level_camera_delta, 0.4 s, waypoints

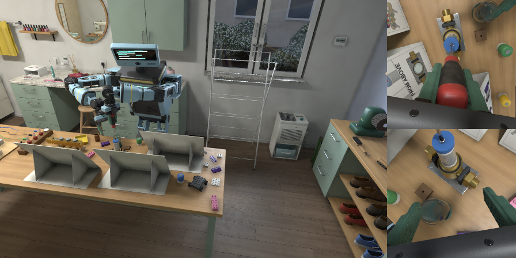R -586 892 1423, 39 82 -42, -75 1 -67, 90. L -509 765 1337, 0 100 -1, 58 1 82, 29. Base. Camera 1057, 2 52 86, 100 -3 0

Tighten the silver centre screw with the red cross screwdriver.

R500500500 L499504499501509499471 B500500500
